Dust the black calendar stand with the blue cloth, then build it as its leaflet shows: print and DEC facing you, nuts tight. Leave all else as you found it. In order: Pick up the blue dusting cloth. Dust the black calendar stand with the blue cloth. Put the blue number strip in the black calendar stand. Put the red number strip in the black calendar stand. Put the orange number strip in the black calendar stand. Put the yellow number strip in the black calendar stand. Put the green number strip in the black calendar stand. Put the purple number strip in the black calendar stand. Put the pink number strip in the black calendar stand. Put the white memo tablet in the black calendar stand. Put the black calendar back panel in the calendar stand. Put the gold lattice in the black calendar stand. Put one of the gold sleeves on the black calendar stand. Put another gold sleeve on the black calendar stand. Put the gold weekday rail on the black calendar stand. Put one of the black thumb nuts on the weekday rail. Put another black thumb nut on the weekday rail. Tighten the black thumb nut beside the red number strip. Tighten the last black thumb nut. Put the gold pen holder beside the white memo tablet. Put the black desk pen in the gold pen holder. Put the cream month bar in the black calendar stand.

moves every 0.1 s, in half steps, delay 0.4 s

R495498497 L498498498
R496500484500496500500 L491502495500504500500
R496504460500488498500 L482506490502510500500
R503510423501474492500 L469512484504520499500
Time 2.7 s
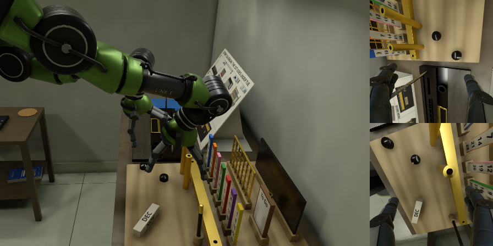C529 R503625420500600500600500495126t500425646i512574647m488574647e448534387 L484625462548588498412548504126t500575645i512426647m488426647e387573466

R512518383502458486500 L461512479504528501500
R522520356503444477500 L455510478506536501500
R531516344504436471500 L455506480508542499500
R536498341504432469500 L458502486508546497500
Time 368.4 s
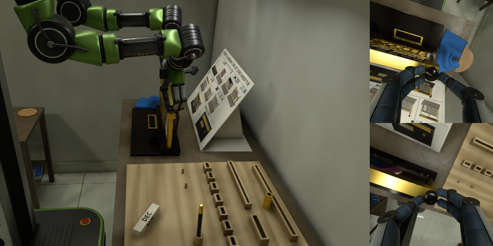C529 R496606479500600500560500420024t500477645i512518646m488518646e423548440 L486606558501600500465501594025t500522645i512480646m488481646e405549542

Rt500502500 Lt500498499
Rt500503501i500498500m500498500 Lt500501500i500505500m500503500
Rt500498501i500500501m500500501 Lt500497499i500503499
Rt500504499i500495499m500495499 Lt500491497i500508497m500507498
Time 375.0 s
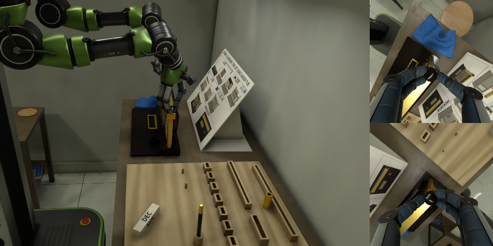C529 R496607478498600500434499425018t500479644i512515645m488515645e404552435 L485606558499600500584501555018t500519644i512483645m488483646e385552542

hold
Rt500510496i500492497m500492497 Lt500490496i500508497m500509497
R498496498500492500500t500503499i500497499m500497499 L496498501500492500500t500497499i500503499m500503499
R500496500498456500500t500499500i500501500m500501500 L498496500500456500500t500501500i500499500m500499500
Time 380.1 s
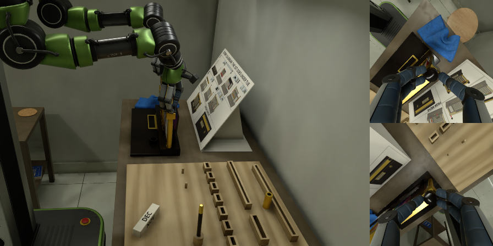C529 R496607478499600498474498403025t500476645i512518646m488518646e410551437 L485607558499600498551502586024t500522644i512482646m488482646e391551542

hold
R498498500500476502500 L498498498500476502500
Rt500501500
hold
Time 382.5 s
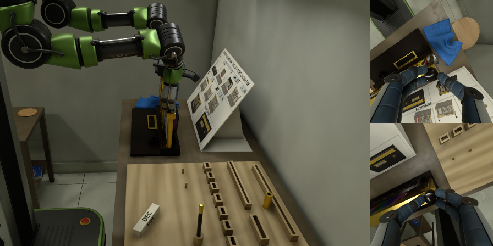C529 R496606478498600500469499405018t500479644i512515646m488514645e410551437 L485606558499600499556501583018t500520644i512485646m488485646e391552542

R500500498500516498500 L498498498500516498500
hold
hold
hold
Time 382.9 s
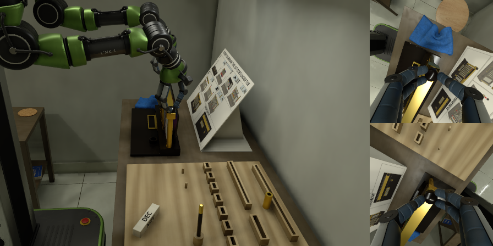C529 R496606479499600501425500434018t500480644i512515646m488514645e403552435 L485606558499600500590501543018t500519644i512485645m488485646e384552542

R498498498500500500500
hold
hold
hold
Rt500512496i500491497m500492497 Lt500489496i500508497m500509497
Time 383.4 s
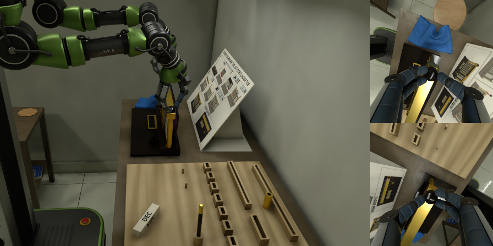C529 R496606479499600501422500437018t500480644i512515646m488514645e402552435 L485606558500600500592500539018t500520644i512485645m488485646e383552542

R499500496500492498500t500505499i500496499m500496499 L498500498500492500500t500495499i500504499m500504499
R500500498498456498500t500499500i500501500m500501500 L498500500500456500500t500501500i500499500m500499500
R500500498498414500500t500498500i500502500m500502500 L498500500500414500500t500502500i500498500m500498500
R500500498498378500500i500502500m500503500 L498500500500380500500i500498500m500498500
R500502498500362500500 L500500498502362500500
R500500500502356500500 L500498500502356500500i500499500
R498498500504354501500 L500496500502354500500
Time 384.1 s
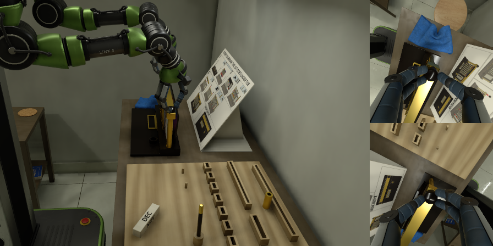C529 R495606479500600500426500433019t500479645i512516646m488514645e402552435 L485606558500600500590501544020t500521644i512485646m488484646e383552542

R496498501502352502500 L498496500502354502500
R498498498502360502500 L500496498502360502500
R498498500502398502500 L500498498502398502500
R498498500502440502500t500501499 L500498500502440502500
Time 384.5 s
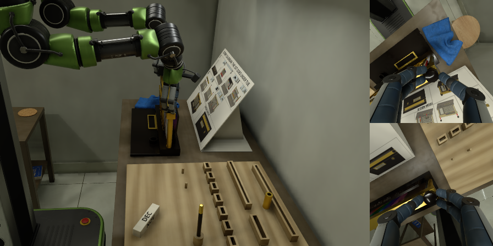C529 R496607478500600498484498401024t500476645i512518646m488517645e410551437 L485607558500600499542501591024t500523644i512483646m488482646e391551542

R498498500500476502500
hold
hold
hold
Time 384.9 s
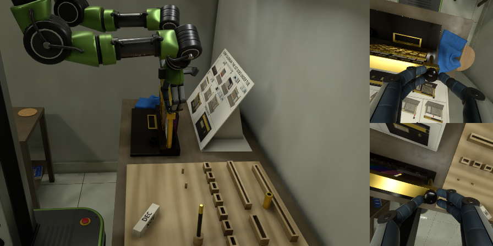C529 R496607478500600500559500419024t500477645i512518646m488517645e423548440 L485607558500600500465501594024t500522644i512482646m488481646e405549542

Rt500501501i500498500m500499501 Lt500499502i500502501m500499501
Lt500498502
R498498500500502500500t500497501i500501500m500502501 L498498498500504500500t500497501
R498498500500520500500t500503499i500496499m500497499 L498498498500520500500t500498499m500502499
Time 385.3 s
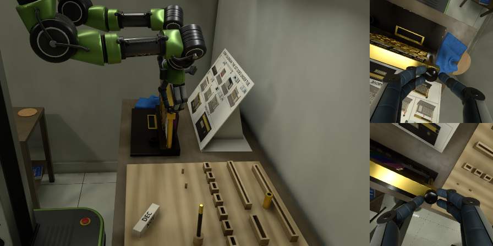C529 R496607478500600500564500423023t500477644i512518646m488517645e424547441 L485606558500600500459500591024t500522644i512482646m488481646e405549542

R500498500500538500500t500510497i500491497m500493497 L498500498500538500500t500494497i500505498m500506498
R500498498500554500500t500517494i500486495m500487495 L498500498500554500500t500493497i500506498m500507498
R500498498500562498500m500489496 L496500499500562500500t500492497i500507497
R498498498500564498500 L498498498500566500500t500491497i500507497m500506498
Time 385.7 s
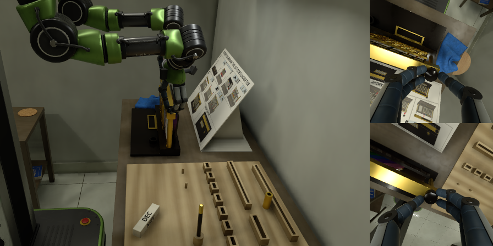C529 R496606478499600500564500423024t500476645i512518646m488517646e424547441 L485606558500600500460500592023t500521646i512483647m488480647e406549542

R498498498500566498500i500489496 L498498498500566500500t500489496i500508497m500507498
R498498498502566500500 L498498498500566498500t500488496i500509497m500509497
R500498498502564500500 L498498498500562498500t500486495i500510497m500510497
R500498498502552500500 L498498498500552498500t500485494i500511496m500511496
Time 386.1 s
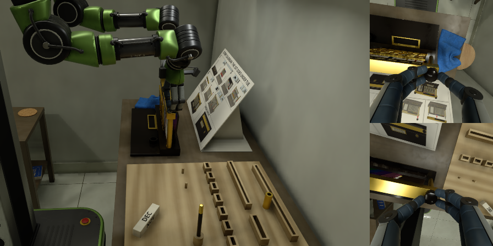C529 R496607478499600499540500408018t500479644i512515646m488514645e421549439 L485607558499600500487500599020t500520645i512484646m488483646e402550542

R500498498500538498500 L498498498500540500500
R500498498500528498500 L498498498500530500500t500487495i500509497m500509497
R500498498500524498500 L498498498500524500500t500485494i500510496m500511496
R500498498500522500500 L498498498500522500500
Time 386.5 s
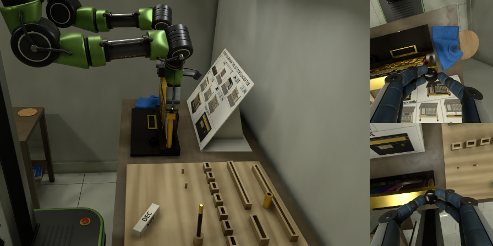C529 R496606478499600500502500400018t500479644i512515646m488514645e413550437 L485607558500600500525500597019t500520644i512485646m488484646e394551542

R500498498500522500500 L498498498500522498500i500511496
R500498498500522500500 L498498498500522498500t500486495
R498498498500496500500 L498498498500496500500
hold
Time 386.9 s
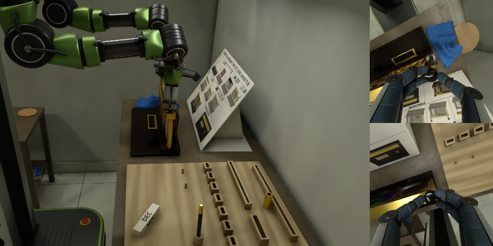C529 R496606478499600500489500401018t500479644i512515646m488514645e411551437 L485607558499600500538500593018t500519644i512485646m488484646e392551542

hold
hold
hold
R498500498500516498500 Lt500490496i500507497m500508497
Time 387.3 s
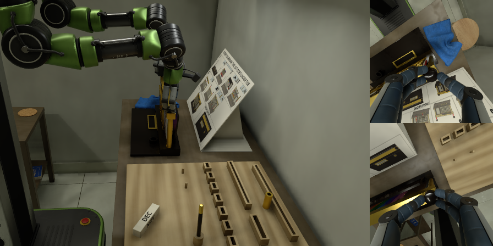C529 R496606478499600500482500402018t500479644i512515646m488514645e410551437 L485606558500600500544500590018t500519644i512485646m488484646e390552542

R496500499499534496500 Lt500497499i500502499m500502499
R496500499499548496500 L498498498500498498500t500501500i500499500m500499500
R496498499500554498500 L498498498500496498500t500502500i500498500m500498500
R498500498502556500500 Lt500502500i500498500m500498500
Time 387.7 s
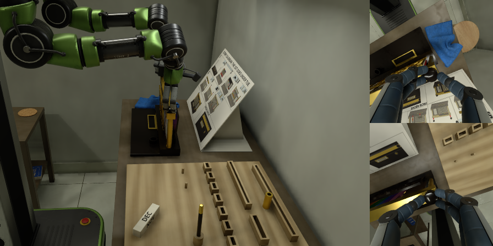C529 R496606478499600500486500401018t500479644i512515646m488514645e411551437 L485606558499600500540500591018t500519644i512485646m488484646e391551542

R498500498502554500500 Li500498500
R498500498500544498500
R498498498500534498500
R498498500500526498500
